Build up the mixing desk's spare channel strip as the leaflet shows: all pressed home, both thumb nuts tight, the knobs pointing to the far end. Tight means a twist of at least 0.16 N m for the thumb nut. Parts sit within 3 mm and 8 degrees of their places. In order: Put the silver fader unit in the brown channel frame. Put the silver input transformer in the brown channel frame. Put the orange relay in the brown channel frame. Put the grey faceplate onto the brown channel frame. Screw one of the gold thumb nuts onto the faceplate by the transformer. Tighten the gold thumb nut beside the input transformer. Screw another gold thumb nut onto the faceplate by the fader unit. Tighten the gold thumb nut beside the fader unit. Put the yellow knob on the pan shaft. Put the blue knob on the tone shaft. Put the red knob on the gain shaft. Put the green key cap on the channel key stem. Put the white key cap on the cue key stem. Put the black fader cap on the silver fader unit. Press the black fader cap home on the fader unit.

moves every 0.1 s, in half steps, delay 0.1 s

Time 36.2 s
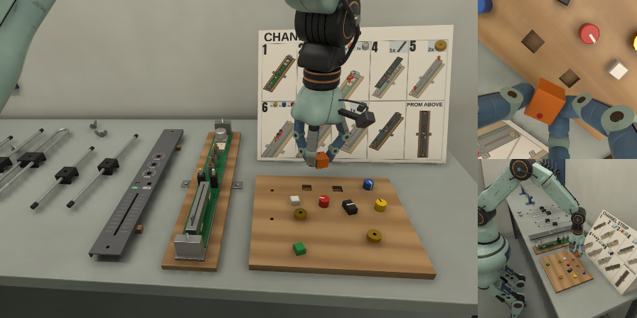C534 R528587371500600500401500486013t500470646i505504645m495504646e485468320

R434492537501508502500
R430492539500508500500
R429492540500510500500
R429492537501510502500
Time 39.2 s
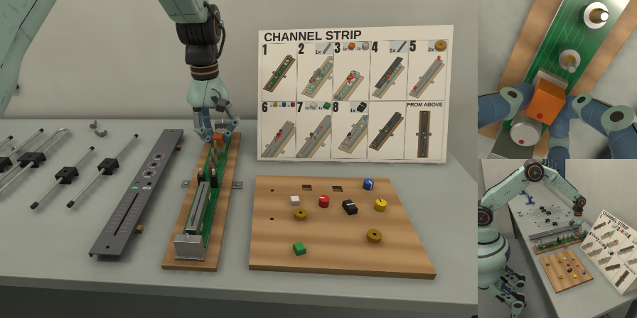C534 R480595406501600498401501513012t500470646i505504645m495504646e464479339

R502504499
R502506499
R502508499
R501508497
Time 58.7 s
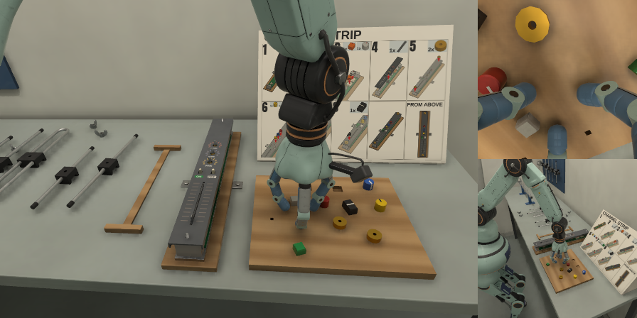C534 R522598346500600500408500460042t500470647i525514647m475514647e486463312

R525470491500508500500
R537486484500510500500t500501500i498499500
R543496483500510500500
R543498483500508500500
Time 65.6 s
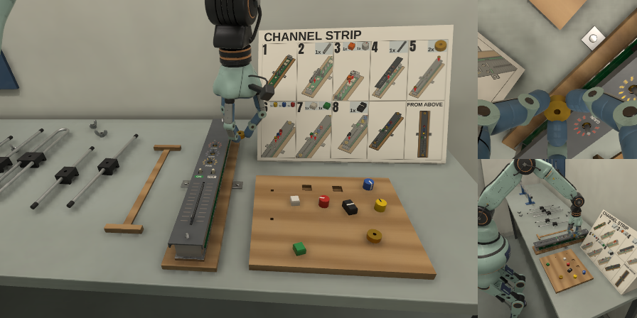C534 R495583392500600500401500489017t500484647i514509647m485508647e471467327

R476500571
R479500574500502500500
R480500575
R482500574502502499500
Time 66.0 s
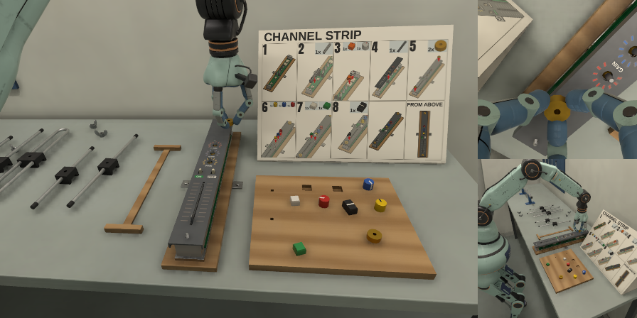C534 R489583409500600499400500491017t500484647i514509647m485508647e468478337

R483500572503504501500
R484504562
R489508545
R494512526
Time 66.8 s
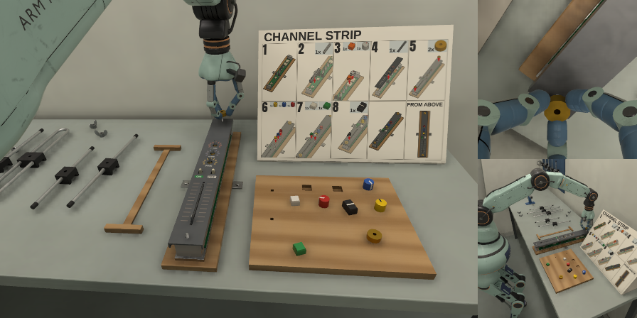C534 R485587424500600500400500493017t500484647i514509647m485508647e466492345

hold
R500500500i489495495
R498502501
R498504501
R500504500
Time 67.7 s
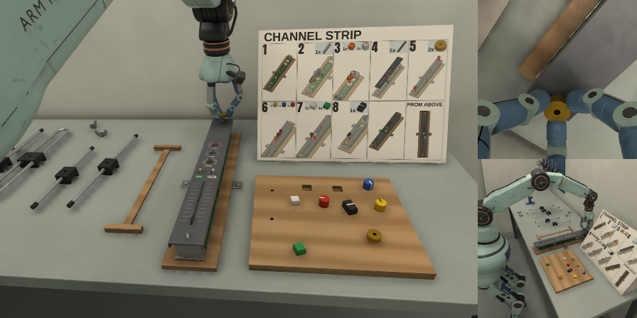C534 R485588424500600500400500493017t500484647i513509647m485508647e466492346

hold
hold
hold
R500500500500518500500
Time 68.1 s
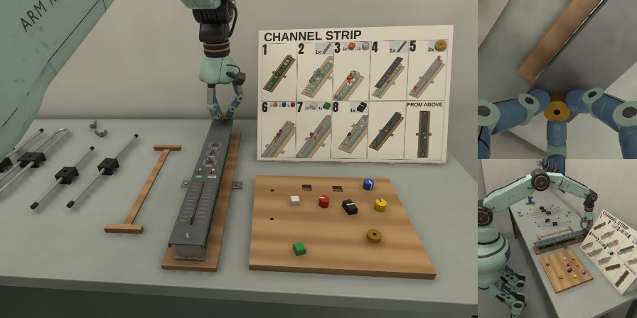C534 R485588424500600500400500493017t500484647i514509646m485508647e466492346

R498500501500534500500
R498502501500538500500
R499502498500540500500
R499502498500540500500
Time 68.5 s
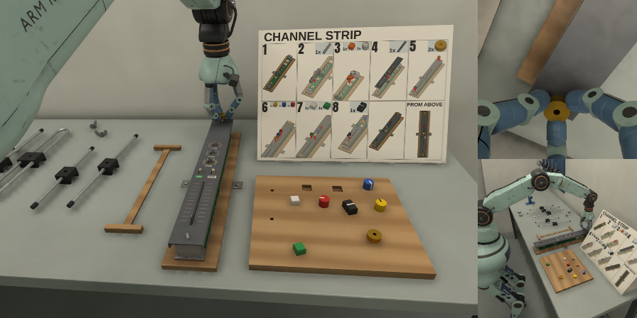C534 R485588424500600500401500512017t500484647i514509646m485508647e466492346

R500500500500538500500
R500500500500538500500
R500500500500540500500
R498498501500540500500
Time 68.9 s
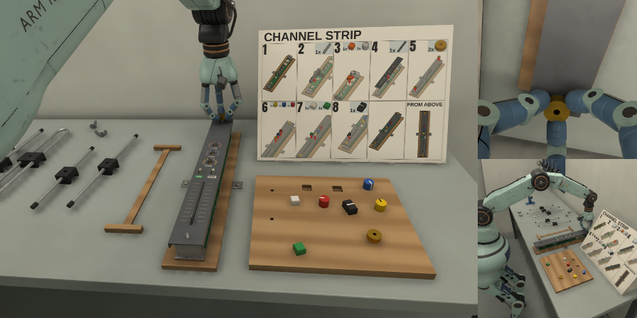C534 R485589424500600500410500544017t500484647i514509646m485508647e466492346

R498498501500540500500
R498500501500538500500
R497500499498538501500
R497500499498538501500i492493495m511494494
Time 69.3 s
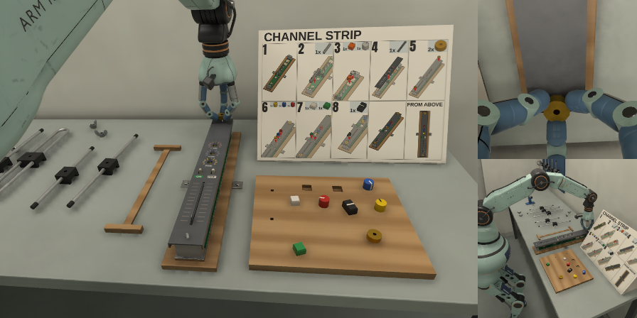C534 R485588424500600500427500568017t500484647i514509646m485508647e466492346

R498500501500538500500
R497500499500540500500
R497500499500540500500
R497500499500538500500
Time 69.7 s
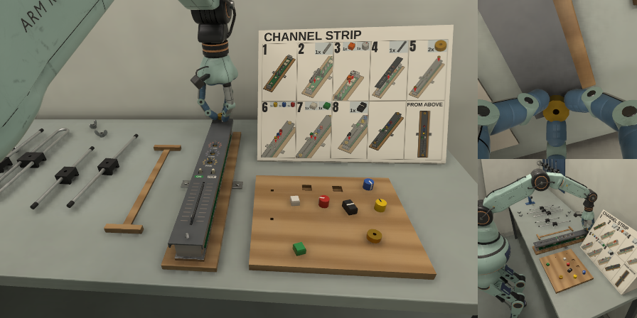C534 R484588424500600500447500585017t500483647i514508646m485508647e466493346

R497500499500538500500
R497500499500540500500
R497500499500540500500
R497502499500538500500i492495496
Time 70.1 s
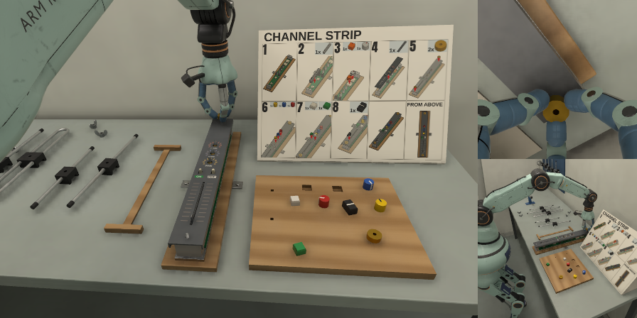C534 R484589424500600500478500598017t500484647i514508646m485508646e466492346

R498502501500538500500
R498502501500540500500
R497500499499540503500
R496500500499540503500
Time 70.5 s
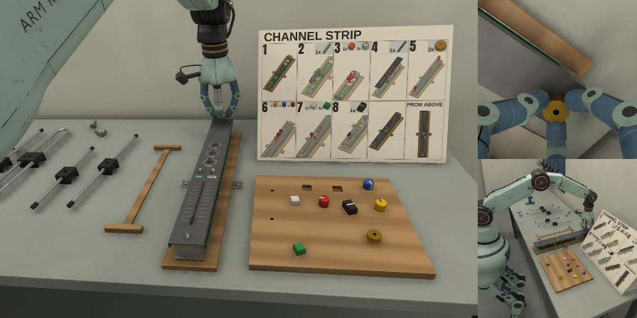C534 R484589424501600500507500600017t500484647i514508646m485508646e466493346

R497500502500538500500
R497500502500538500500
R496500500500540500500
R497500499500540500500
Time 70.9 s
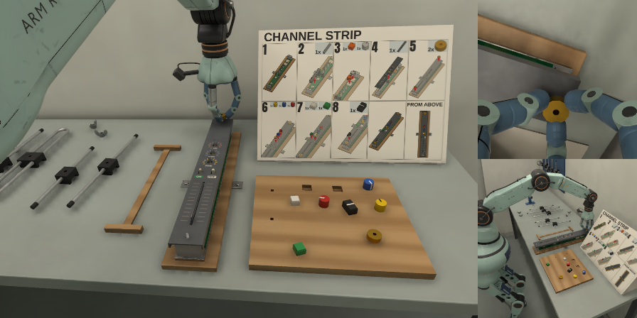C534 R484589425500600500536500593017t500484647i514508646m484508646e466493346

R497500502500540500500
R497500502501538502500
R497500502501538502500
R498500501500540500500
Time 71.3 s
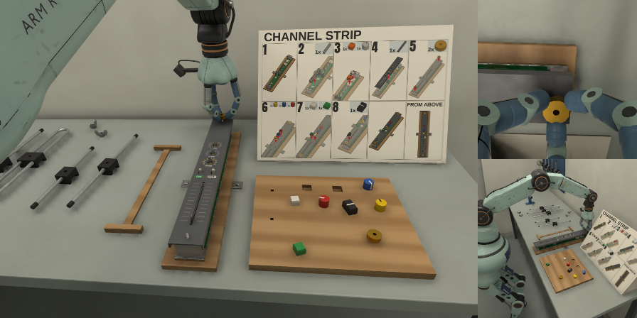C534 R484589425500600500562500578017t500484647i513508646m484508647e466493346

R498502501500538500500
R497502502500538500500
R499502503500538500500
R499502503500538500500
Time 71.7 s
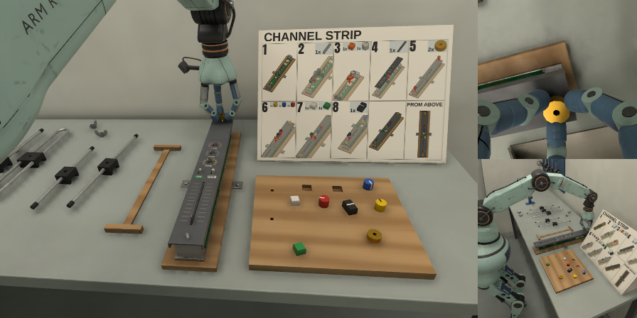C534 R484589425500600500582500557017t500484647i513508646m484508647e466494347

R497500502501540502500
R497500502501540502500
R497500504500538500500
R497500504500538500500
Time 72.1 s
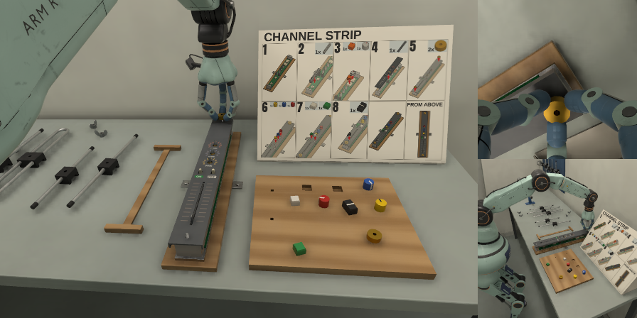C534 R484589425500600500595500530017t500484647i514508646m484509647e466494347

R497500504500538500500
R499500503500540500500i492496496
R499502503503540501500
R499500503503540501500
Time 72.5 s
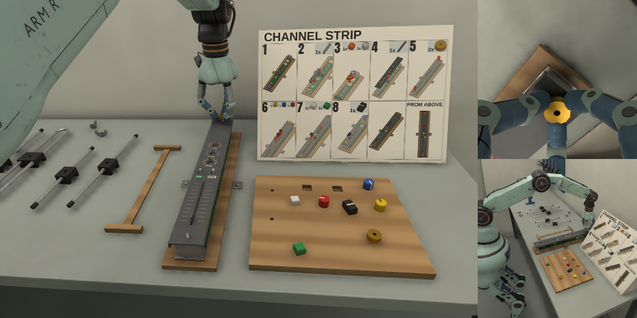C534 R485589425500600499600500501017t500485647i513508646m484509647e466494347

R499500503500538500500
R499502503500538500500
R499500503500538500500
R499500503500540500500
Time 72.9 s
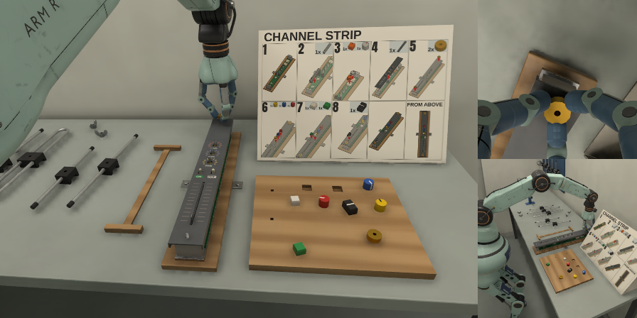C534 R485589425500600500596500473017t500485646i513508646m484509647e466494347

R499500503500540500500
R499500503500540500500
R499500503503540501500
R499500503503540501500
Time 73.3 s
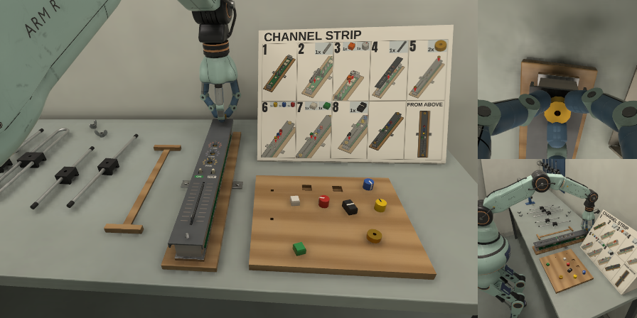C534 R485589425500600499584500445017t500485646i513508646m484509647e466494347

R501500502500538500500
R501500502500538500500
R501500502500538500500t499507497i492497497m512493494
R501498502500540500500
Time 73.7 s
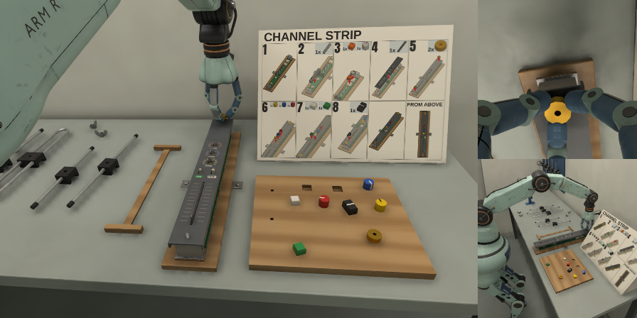C534 R485589425500600500564500423017t500485646i514508646m484509647e466494347

R501498502500540500500
R501500502500538500500
R501500502502536499500
R501500502502522499500
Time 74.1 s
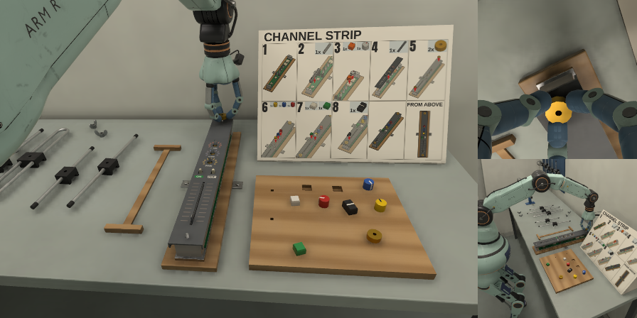C534 R485589425500600500539500408017t500486646i514509647m484509647e466494347

R501500502500508500500
hold
hold
Rt499504498i493497497m509494496
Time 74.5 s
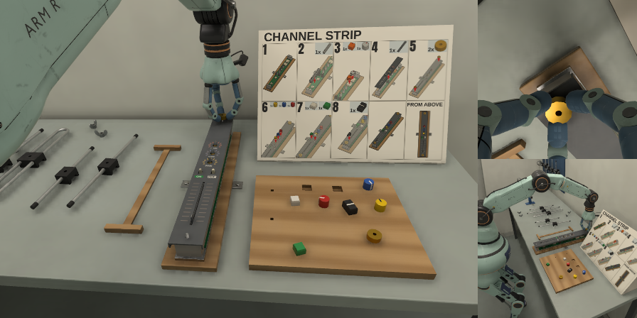C534 R485589425500600500532500405017t500486646i514509647m484509647e466495347

Rt500501499i498499499m503498499
Rt500499500i501501500m499501500
Rt500497500i503502500m498501500
R500500500t500495500i505502500m496502499
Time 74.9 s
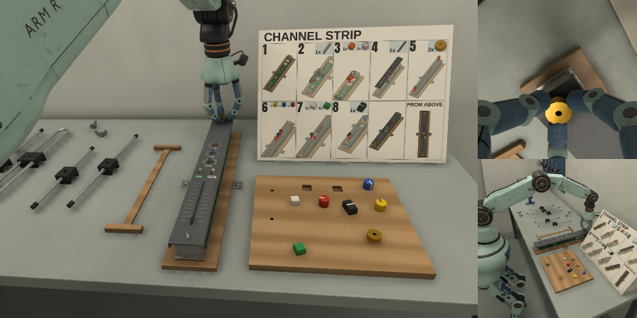C534 R485589425500600500532500405019t500485646i514510647m483510647e466495347

Rt500490500i508504500m492504499
Ri507503500
Rt500494500m498501500
Ri502500500
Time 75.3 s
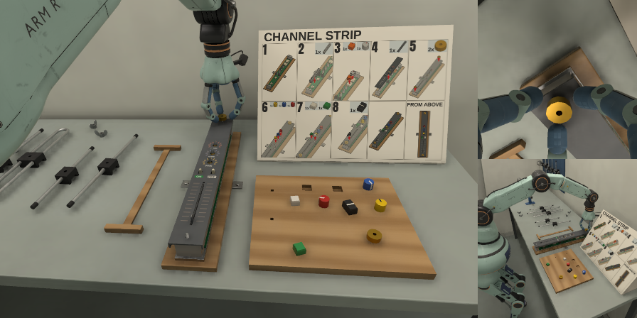C534 R485589425500600500533500405037t500475646i522514647m475514646e466494347

hold
hold
R498502497
R497504495500496500500
R496502497500474500500
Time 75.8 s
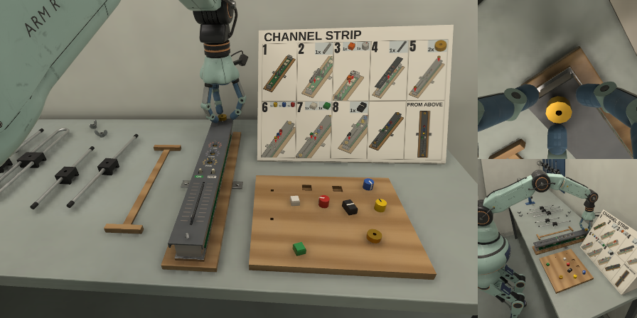C534 R485589425500600500533500406037t500474646i523513647m477513646e466494347

R497502499500448500500
R499502498500422500500
R500500500500404500500
R500500500500396500500
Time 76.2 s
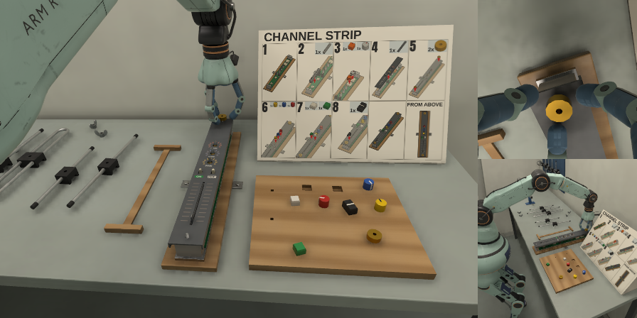C534 R485589424500600500571500429037t500473646i523513647m477513646e466493346

R500500500500392500500
R500500500500392500500
R500502500500394500500
R500502500500394500500
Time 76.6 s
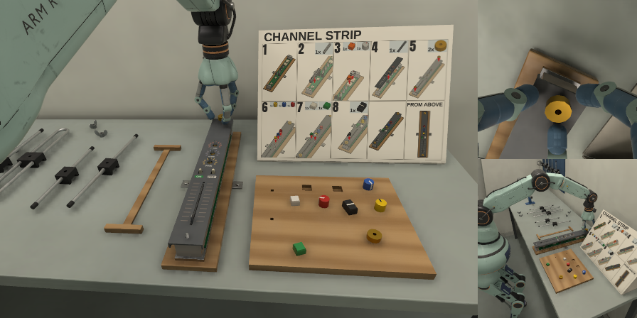C534 R485589425500600500600500492037t500473646i523513647m477513646e466493346

R500500500500392500500
R501500502498396501500
R500500500498396501500
R500500500500396500500
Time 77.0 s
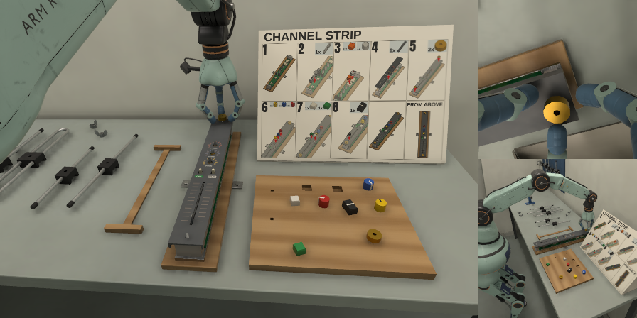C534 R485590425500600500569500573037t500473646i523513647m477513646e466494347

R500498500500396500500
R500500500500394500500
R500502500500394500500
R500500500500396500500
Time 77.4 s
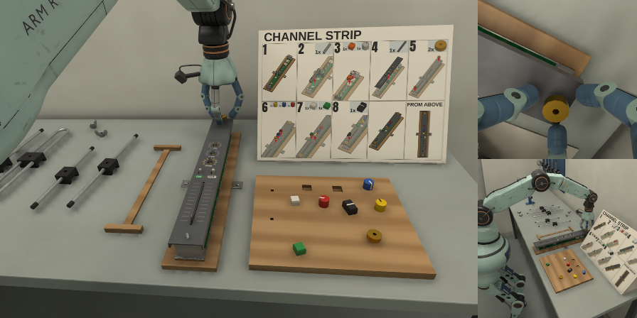C534 R485589425500600500497500600037t500473646i523513647m477513646e466494346

R500500500500392500500
R500500500500394500500
R500500500500396500500
R500500500500392500500
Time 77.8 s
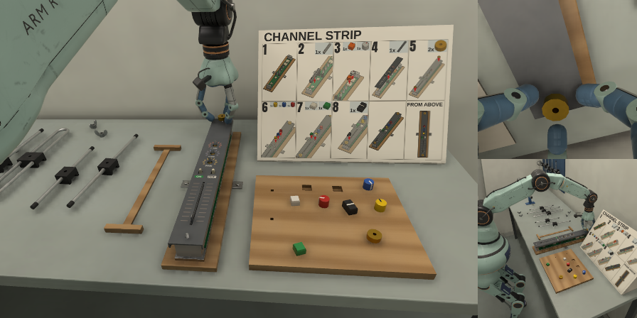C534 R485590425500600500434500575037t500473646i523513647m477513646e466494346

R502500499500396500500
R502500499500412500500
R499500498500432500500
R499500498500462500500
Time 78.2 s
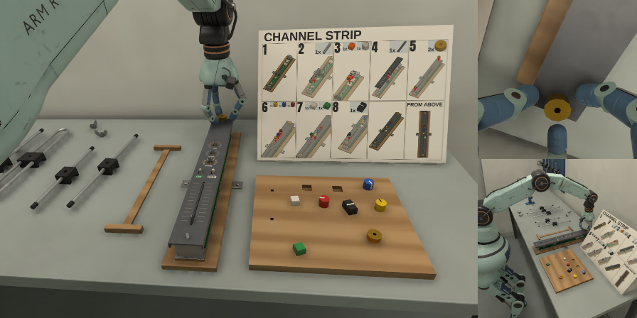C534 R485589425500600500400500504037t500473646i523513647m477513646e466494346

R500500500500488500500
hold
hold
Rt500504500i495497500m504498500
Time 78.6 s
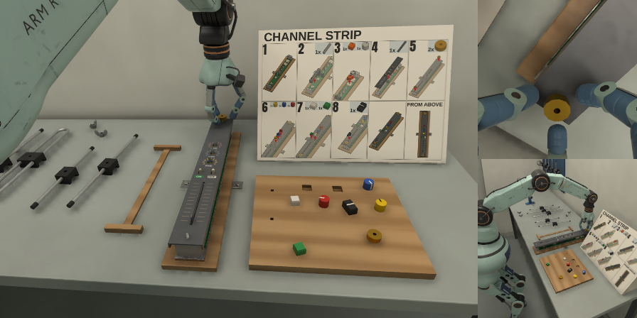C534 R485590424499600500400499493037t500473646i523513647m477513646e466494346

hold
Rt500504500i495497500m504498500
Rt500504500i495497500m504498500
Rt500504500i495497500m504498500
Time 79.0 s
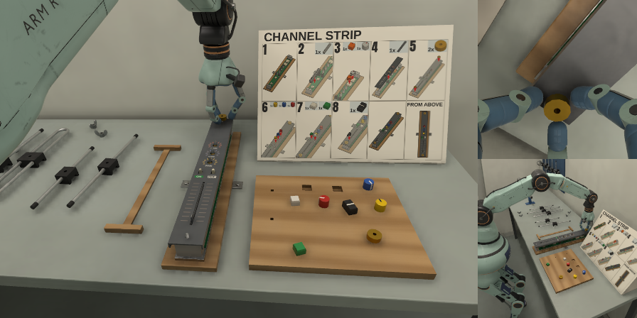C534 R485590424500600500400500493026t500478646i517510647m481511647e466494346

Rt500504500i495497500m504497500
Rt500504500i499499499m504497500
Rt500504500m504497500
Rt500501500i498499499m501500500
Rt500506497i489494495m508496495
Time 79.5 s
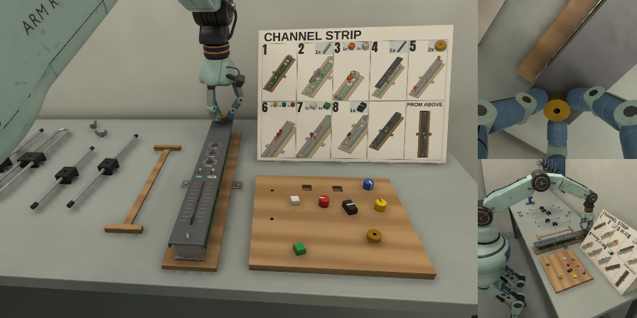C534 R485589424500600500400500493018t500483647i515509647m486509647e466493346

Rt500510495i483490492m514492492
Rt500511494i483490491
Ri485490492
Rm513492493
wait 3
R500500500500502500500
R500500500499518498500
R500500500499540498500
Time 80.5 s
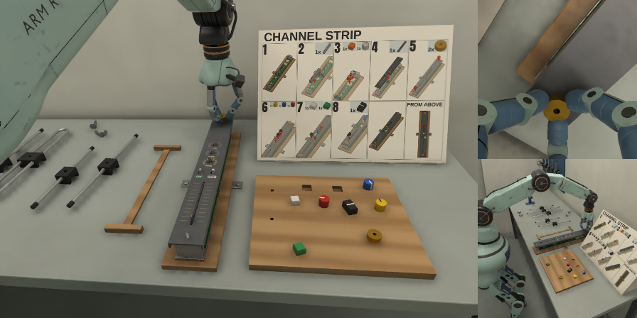C534 R485590424500600500400500496016t500483646i514508647m487508646e466494346

R500502500500560500500
R500500500500572500500
R500500500500578500500t500511495i484491491m513491492
R500500500500580500500t500513494i483489490m515489491
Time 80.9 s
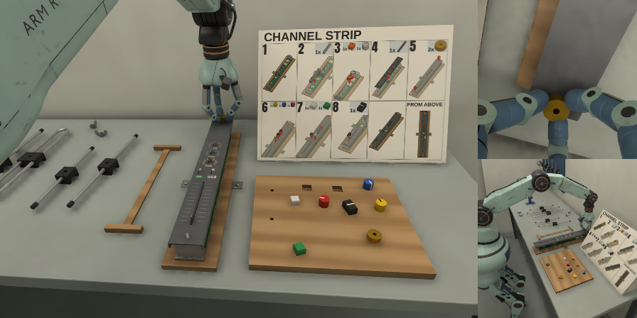C534 R485590424500600500409500541016t500483646i514508647m487508646e466494346

R500500500500580500500t500515493i481488488m517488489
R500500500500580500500t500515492i480488487m518488488
R500500500500578500500
R500500500500580500500i481488488
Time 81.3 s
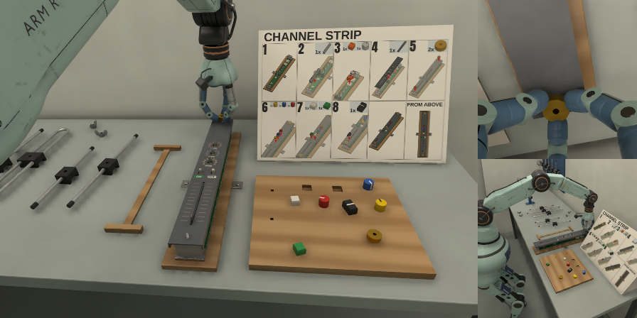C534 R485590425500600500448500585016t500483646i513508646m487508646e466494347

R499500498500580500500
R499500498500580500500
R499500498500580500500
R499500498500580500500
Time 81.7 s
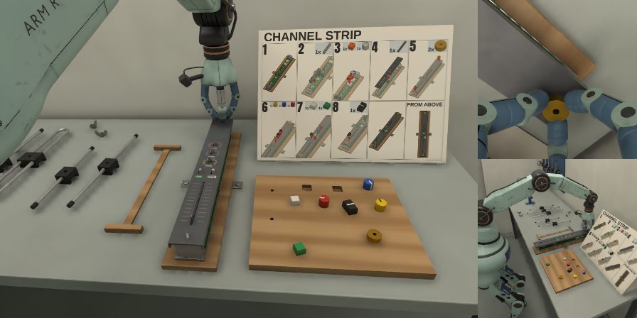C534 R485590425500600500505500600016t500483646i513508646m487508646e466494346

R497500499500578500500
R497500499500578500500
R497500499500580500500m517487488
R497500499500578500500
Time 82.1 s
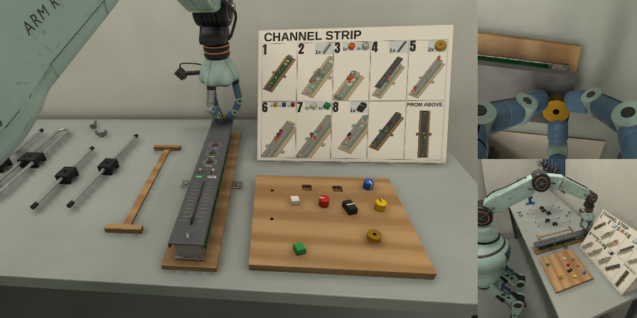C534 R485590425500600500554500584016t500483646i513508646m487508646e466494346

R497500499500580500500
R497500499500578500500
R496500500500580500500
R496500500500580500500
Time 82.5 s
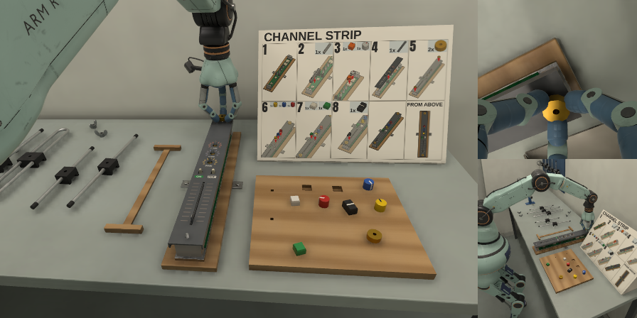C534 R485590424500600500594500533016t500483646i513508646m487508646e466494346

R496500500500580500500
R496500500501580502500
R496500500501580502500
R497500502500580500500i482486488m517486488
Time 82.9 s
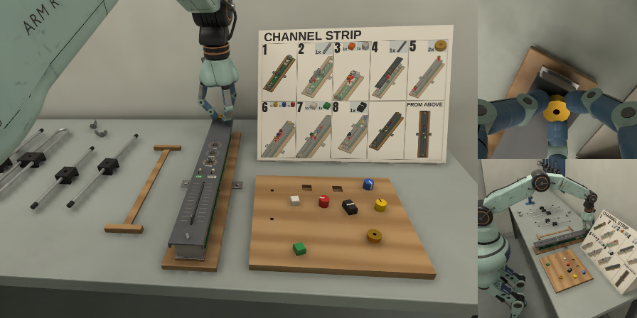C534 R485590424500600500597500474016t500483646i513508646m487508646e466493346

R497498502500580500500
R497498502500582500500
R497500502500580500500
R497500502500576500500
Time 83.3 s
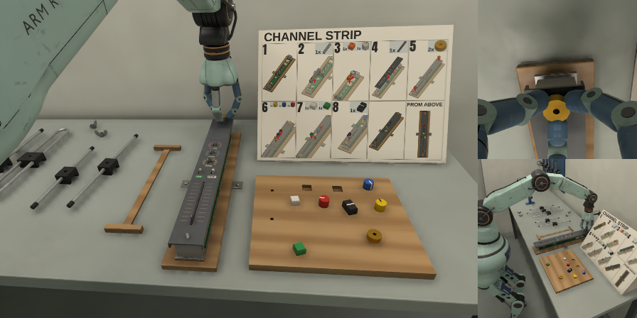C534 R485590424500600500570500429016t500483646i513508646m487508646e466494346

R497498502500564500500
R499498503500550500500
R499498503501528502500
hold
